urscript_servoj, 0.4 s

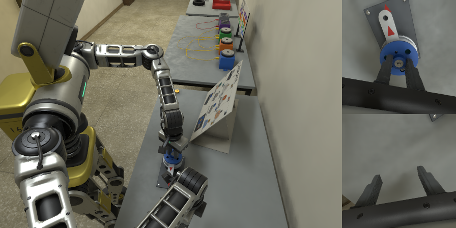R joints 78 72 -91 114 -99 80 -97, 380 -322 133, 0 0 -100, 64 77 0, 70. L joints 87 0 -108 86 -92 72 -53, 382 -67 94, 0 0 -100, -65 76 0, 25. Torso joints 483. Base. Camera 293 -525 786, 12 70 -70, 98 -18 0
servoj([1.3595, 1.2571, -1.5855, 1.9895, -1.7213, 1.4005, -1.7002]) # right
rq_move(92) # right
servoj([1.5099, 0.0053, -1.8808, 1.5032, -1.6119, 1.2572, -0.9266]) # left
rq_move(197) # left
set_torso([0.483])
set_base([0.000, 0.000, 0.0000])

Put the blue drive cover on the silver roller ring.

servoj([1.3592, 1.2566, -1.5856, 1.9882, -1.7210, 1.4002, -1.7011]) # right
servoj([1.4914, -0.0001, -1.8930, 1.4864, -1.6258, 1.2428, -0.9325]) # left
rq_move(201) # left
set_base([0.000, 0.000, 0.0001])
